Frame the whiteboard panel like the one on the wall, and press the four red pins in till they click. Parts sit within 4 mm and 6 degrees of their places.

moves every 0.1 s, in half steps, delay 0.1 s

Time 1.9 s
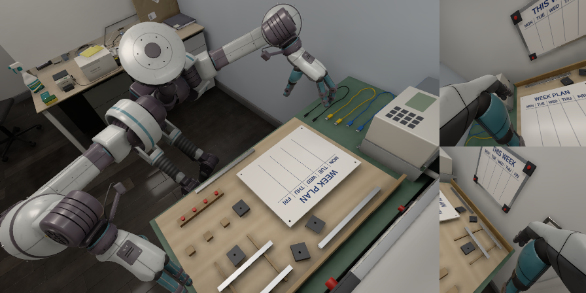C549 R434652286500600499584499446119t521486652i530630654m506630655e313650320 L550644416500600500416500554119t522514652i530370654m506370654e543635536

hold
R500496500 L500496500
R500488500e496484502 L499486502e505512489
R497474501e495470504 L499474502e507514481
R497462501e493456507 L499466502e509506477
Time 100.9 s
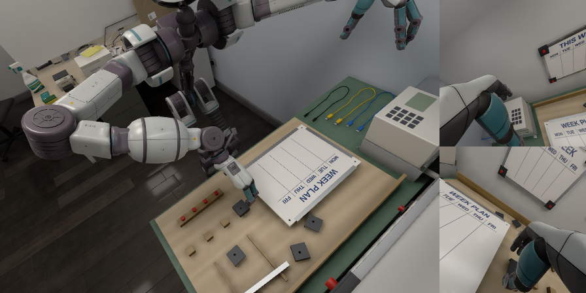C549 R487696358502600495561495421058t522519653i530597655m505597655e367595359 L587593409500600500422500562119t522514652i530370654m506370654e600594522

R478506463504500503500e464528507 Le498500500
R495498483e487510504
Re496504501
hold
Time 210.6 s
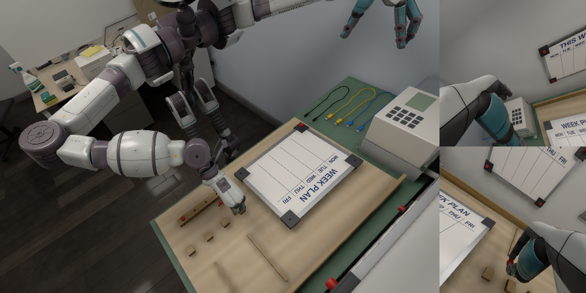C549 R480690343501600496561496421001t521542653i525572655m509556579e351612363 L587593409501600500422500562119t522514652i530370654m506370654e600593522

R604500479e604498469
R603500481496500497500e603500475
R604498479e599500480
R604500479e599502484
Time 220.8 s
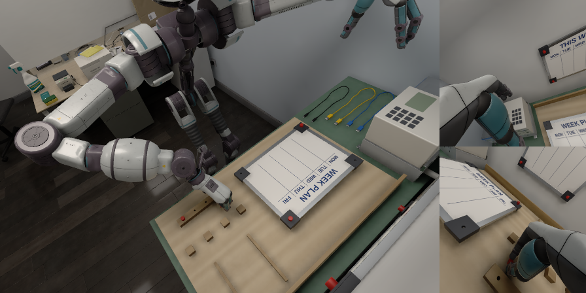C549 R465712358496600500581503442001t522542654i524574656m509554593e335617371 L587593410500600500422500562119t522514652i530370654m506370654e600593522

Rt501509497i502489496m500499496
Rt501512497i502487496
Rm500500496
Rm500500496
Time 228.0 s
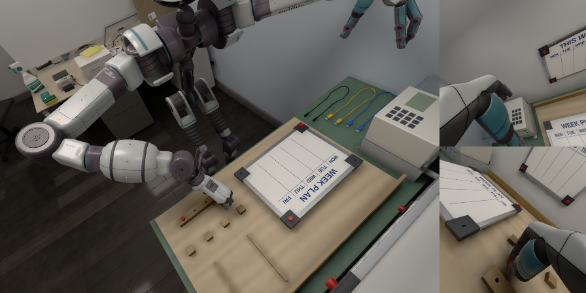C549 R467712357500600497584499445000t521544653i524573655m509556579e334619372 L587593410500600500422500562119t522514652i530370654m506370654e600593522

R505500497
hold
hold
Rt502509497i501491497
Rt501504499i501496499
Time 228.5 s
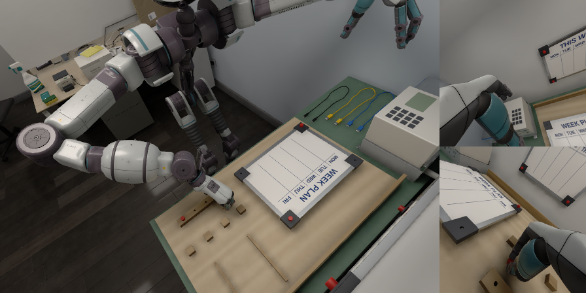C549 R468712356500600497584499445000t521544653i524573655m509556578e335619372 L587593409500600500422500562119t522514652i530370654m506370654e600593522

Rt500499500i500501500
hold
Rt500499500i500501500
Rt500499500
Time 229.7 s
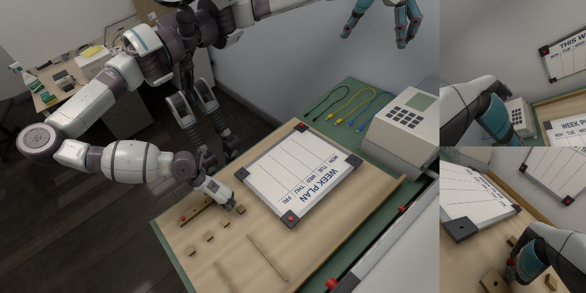C549 R468712356500600497584499445010t521537653i523580656m509555588e335619372 L587593409500600500422500562119t522514652i530370654m506370654e600593522

Rt500501500
hold
Rm500500502
hold
R500492500m500500501
R500480500
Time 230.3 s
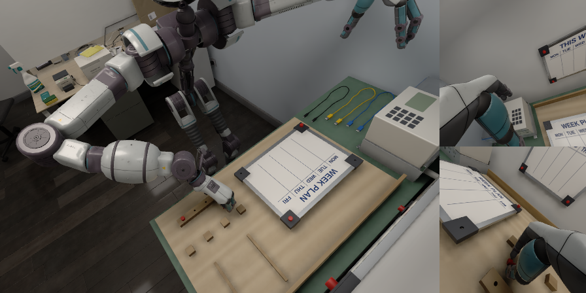C549 R468712356500600497584499445009t521537653i524579655m509555593e335619372 L587593409500600500422500562119t522514652i530370654m506370654e600593522

R502478500495500505500
R504486503488500510500e516490489
R505494505484500511500e521492486
R505496505484500511500
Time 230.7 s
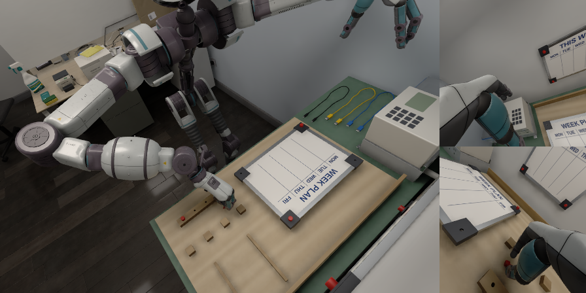C549 R468708356496600492584499445009t521537653i524579655m509555593e336617371 L587593410500600500422500562119t522514652i530370654m506370654e600593522

R503496505484500511500
R503496505484502511500
R501498504484502511500
R504498503486500512500
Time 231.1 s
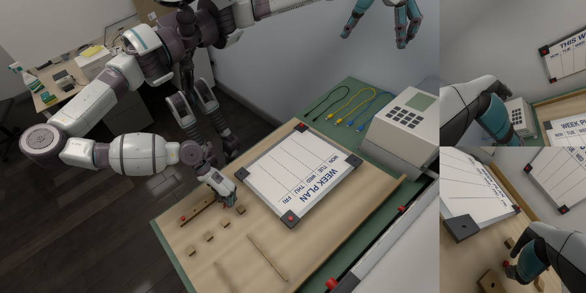C549 R468707357489597480583498444009t521537653i524579655m509555593e341617368 L587593409500600500422500562119t522514652i530370654m506370654e600593522

R503498505486500512500
R503496505483500513500
R503498505483500513500
R504498503484500511500e540496483
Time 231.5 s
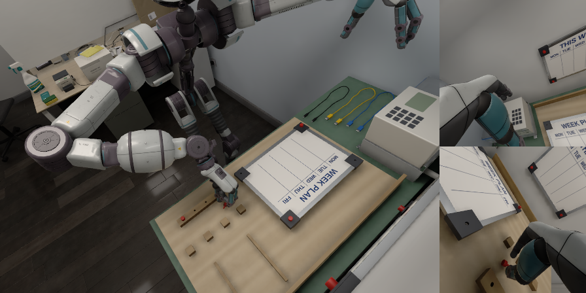C549 R468706357481593470583498444009t521537653i524579655m509555593e347618365 L587593409500600500422500562119t522514652i530370654m506370654e600593522

R504498503484502511500
R504496503484502511500
R503496505484500511500
R503498505483500513500
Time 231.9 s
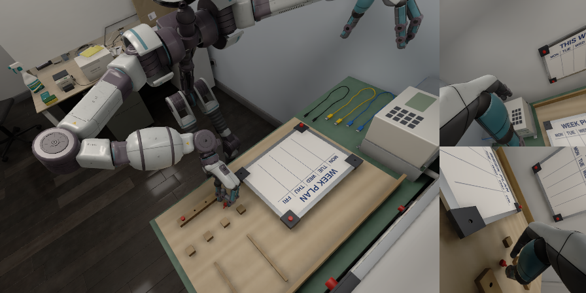C549 R469705357474588459582498443009t521537653i524579655m509555593e354617362 L587593409500600500422500562119t522514652i530370654m506370654e600593522

R504498503483500513500
R504498503484502511500
R502498502484502511500
R503498505484500511500
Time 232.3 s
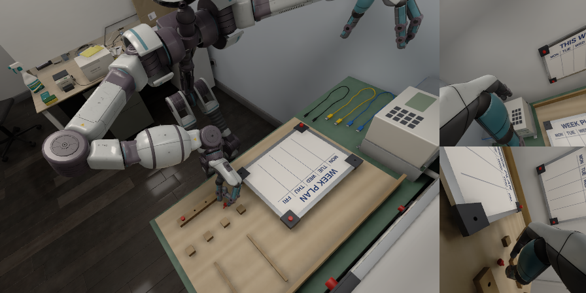C549 R469704358468580450582497443009t521537653i524579655m509555593e362618359 L587593409500600500422500562119t522514652i530370654m506370654e600593522

R504498503483500513500e547498487
R504498503486502512500
R502498502486502510500
R502500502488500510500
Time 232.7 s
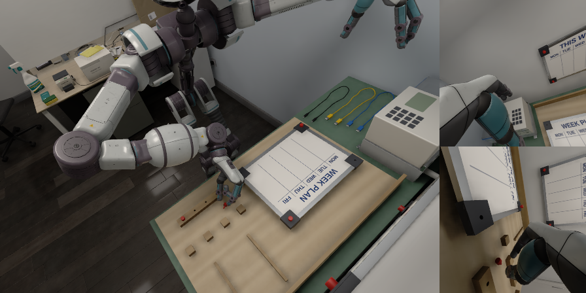C549 R470703358461571442582497442009t521537653i524579655m509555593e371619357 L587593409500600500422500562119t522514652i530370654m506370654e600593522

R502500502491500506500
R502498500495500503500
R500500500498500502500
hold
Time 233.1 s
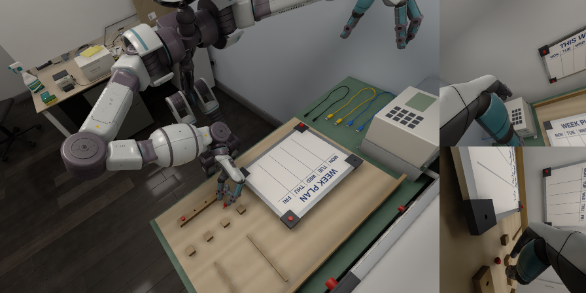C549 R470703358459567438582497443009t521537653i524579655m509555593e376620356 L587593409500600500422500562119t522514652i530370654m506370654e600593522

hold
hold
R500512500
R498524500
R498532500
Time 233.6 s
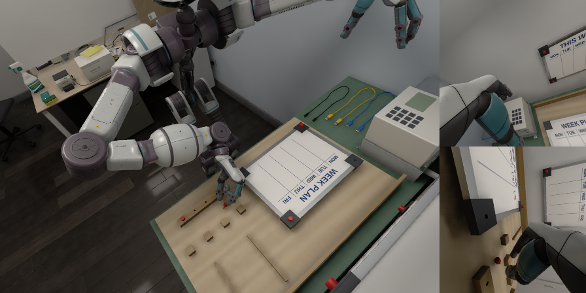C549 R470703358459566438582497442009t521537653i524579655m509555593e377620356 L587593409500600500422500562119t522514652i530370654m506370654e600593522

R498530500e510510500
R500526502
R500518500
R500514500
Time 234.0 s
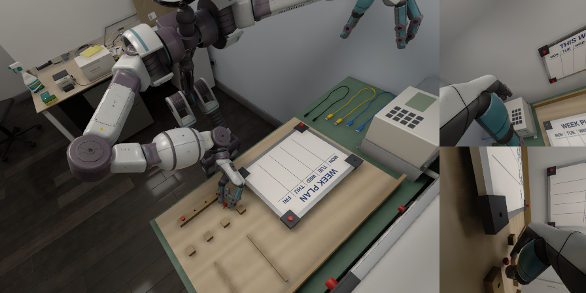C549 R470710358459566438582497442009t521537653i524579655m509555593e379623356 L587593409500600500422500562119t522514652i530370654m506370654e600593522

R500510500
R500506500
hold
hold
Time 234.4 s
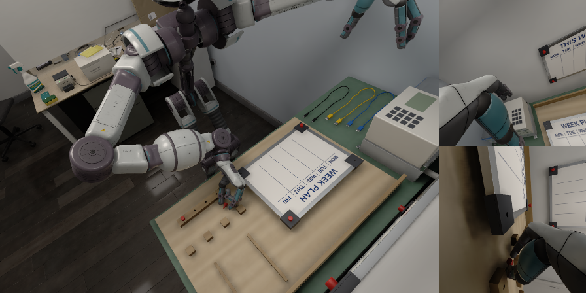C549 R470712358459566438582497442009t521537653i524579655m509555593e379624356 L587593409500600500422500562119t522514652i530370654m506370654e600593522

R500502500
R500504500
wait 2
Rt500504500i500498501
Rt500505500i500497501
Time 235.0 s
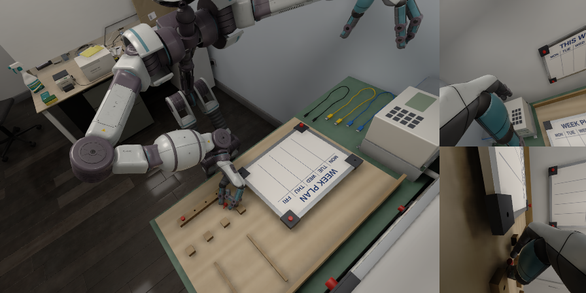C549 R470712358459566438582497442009t521537653i523579654m509555593e379625356 L587593410500600500422500562119t522514652i530370654m506370654e600593522

Rt500505500i500496500
Rt500505500i501493500
Rt500505500i501493500
Rt500501499i500497499
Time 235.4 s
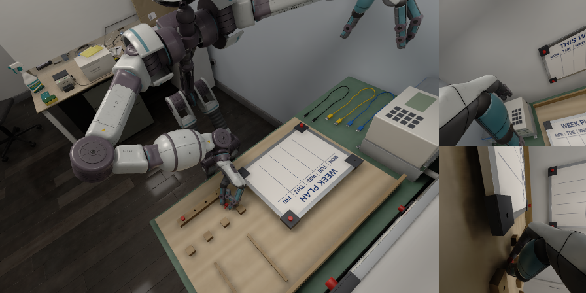C549 R470712358459566437582496443003t521543653i523577656m509555593e379624356 L587593410500600500422500562119t522514652i530370654m506370654e600593522

Rt501505498i501493497m500499499
Rt501509497i502488496m500499496
Rt502513496i503484495
Rt501511497m500500496
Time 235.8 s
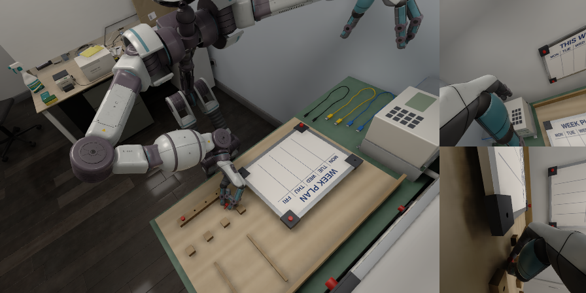C549 R470712358459566437582496443000t521545653i524576656m509554590e379624356 L587593409500600500422500562119t522514652i530370654m506370654e600593522

Rt501511497m500500496
Rm500500496
Rm500500496
Rm500500496
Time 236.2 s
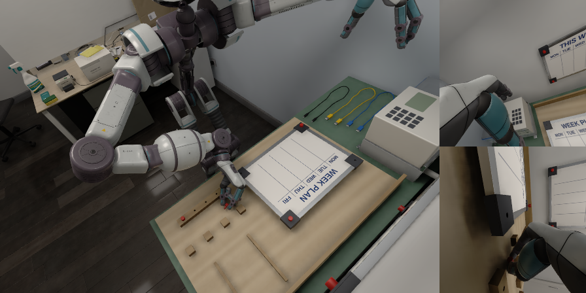C549 R470712358459566437582496443000t521545653i524575656m509554585e379624356 L587593410500600500422500562119t522514652i530370654m506370654e600593522

hold
Rm500500496
hold
R498502500
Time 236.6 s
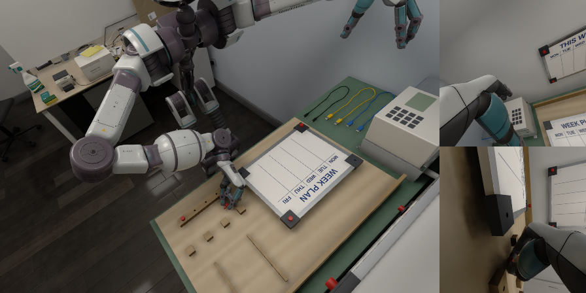C549 R470712358459566437582496443000t521545653i524575656m509554581e379624356 L587593410500600500422500562119t522514652i530370654m506370654e600593522

R498498500m500502498
R498490500
R498482500t502509497i502487496m500501499
R500472500t502505498i501491497
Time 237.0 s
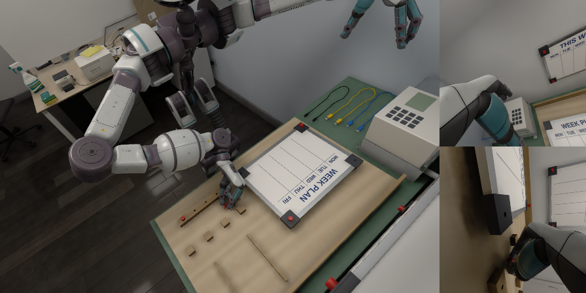C549 R470711358459566438582497443000t521545653i524575655m509556578e378624356 L587593409500600500422500563119t522514652i530370654m506370654e600593522

R500466500t501504499i500493498m500500501e496478499
R502464500
R502470500m500500502
R500476498t501507498
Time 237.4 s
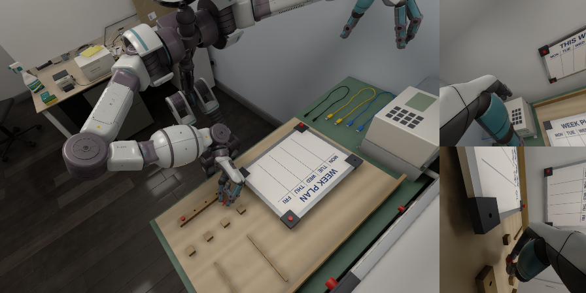C549 R469705358459566438582497443001t522543653i524574655m509556579e377620356 L587593409500600500422500562119t522514652i530370654m506370654e600593522

R498486498
hold
R500500500500500502500
hold
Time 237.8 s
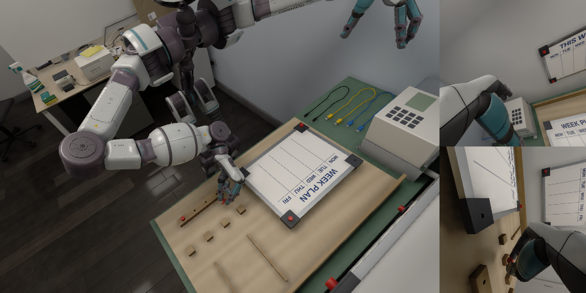C549 R469701358459566438582497442001t522544653i524574655m509556580e376619356 L587593409500600500422500562119t522514652i530370654m506370654e600593522

hold
R500478502503502496500
R496460501510502492500
R489464502522506480500e428476515
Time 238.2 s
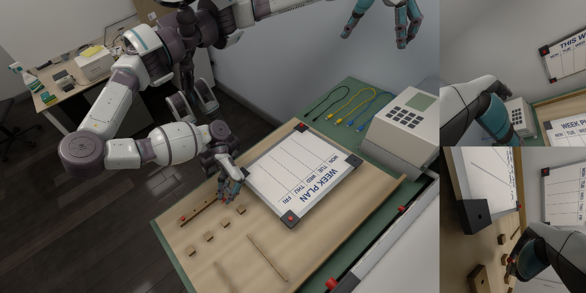C549 R469699358459568439581497442001t522544653i524574655m509556580e375618356 L587593409500600500422500562119t522514652i530370654m506370654e600594522

R483484505535508468500e399488528
R480494506542510463500e381496536
R478496506544510462500t501508498i502491497m500500499e380498544
R478496506544510462500t501509498i502490497e382500551
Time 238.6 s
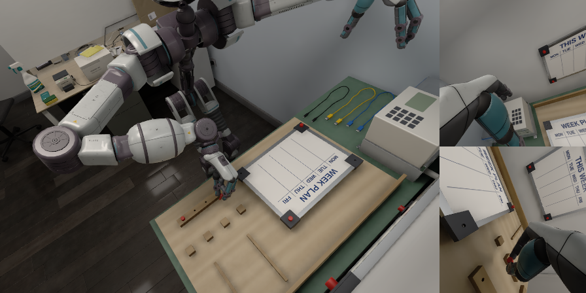C549 R466696360472587460578496437001t522544653i524574655m509556580e357615361 L587593410500600500422500563119t522514652i530370654m506370654e600593522

R478498506544510460500t501510497i502489497e387502558
R481496505542510459500t501512496i501488496m500500499
R478500506541510457500t502513496i502487496
R478502506539510456500
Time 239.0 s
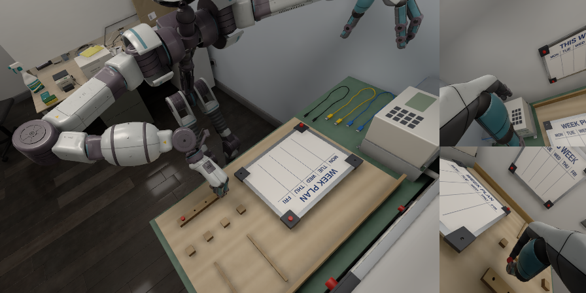C549 R464696362492599486573496432000t522544653i524574655m509556579e335615372 L587593409500600500422500562119t522514652i530370654m506370654e600593523

R477502506539510455500
R477502506537510454500
R476504508537510454500
R478506508537510454500
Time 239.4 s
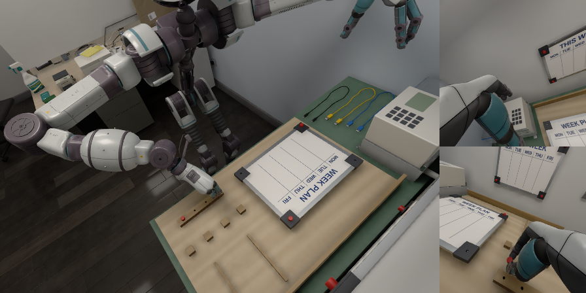C549 R460697365526595516567494426000t522544653i525574655m509556579e317617385 L587593409500600500422500563119t522514652i530370654m506370654e600593522

R478510506535510456500
R481522505529508465500
R485532503521506474500
R494536501511504486500
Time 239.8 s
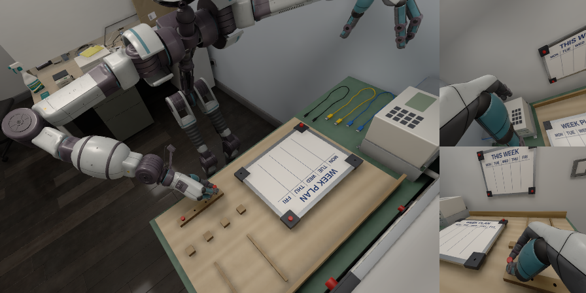C549 R457699368551579535562495421000t522544653i525574655m509556579e308618395 L587593410500600500422500562119t522514652i530370654m506370654e600593522

R498534502t501508498i501491497
R500524500t501510497i501489496
R500512500t501506498i500493498
R500504500i500494499
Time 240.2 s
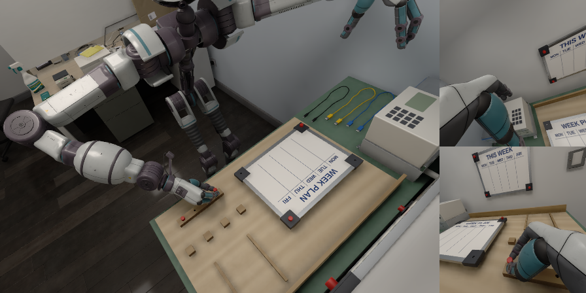C549 R457705368555575536560495420001t522544653i524574655m509556579e308619394 L587593409500600500422500562119t522514652i530370654m506370654e600593522

Rm500500501
Rt501506499i501493498
hold
hold
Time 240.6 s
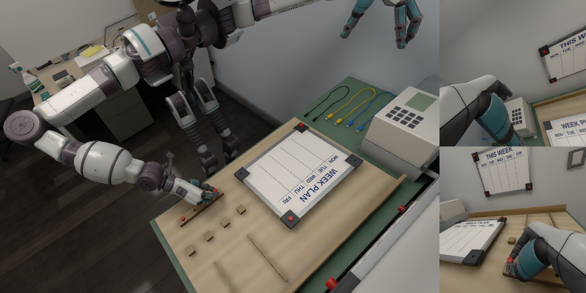C549 R457705368555575536560495420001t522543653i524574655m509556580e308619394 L587593409500600500422500562119t522514652i530370654m506370654e600593522

R500506502
R499512504500498498500
R499514504
R500510500
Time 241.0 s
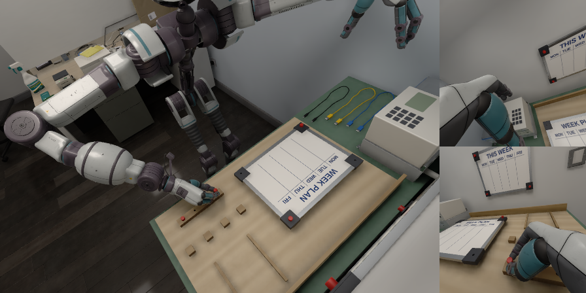C549 R457707368555575537561494421001t522543653i524574655m509556580e309620393 L587593410500600500422500562119t522514652i530370654m506370654e600593522

R498506500
R498506500
hold
hold
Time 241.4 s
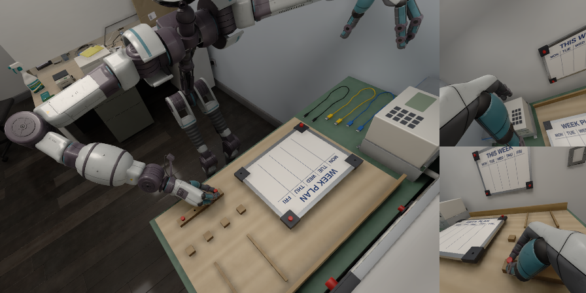C549 R457708368555575537561494421001t522543653i524574655m509556580e309620393 L587593409500600500422500562119t522514652i530370654m506370654e600593522

Rt500508498i501493498
Rt500509497i501491497
Rt501511497i502489497m500500499
R500502500t501512496i502488496
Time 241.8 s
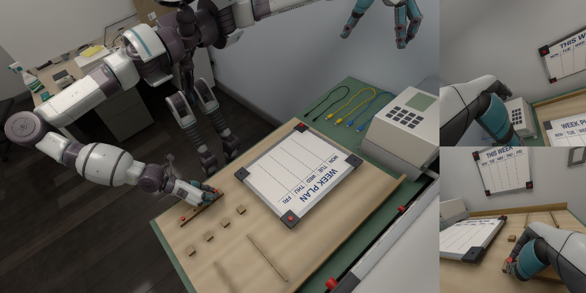C549 R457708368555575537561494421001t522544653i524574655m509556580e309620393 L587593409500600500422500562119t522514652i530370654m506370654e600593522

R500504500t501513496i502487496
hold
hold
R502500498
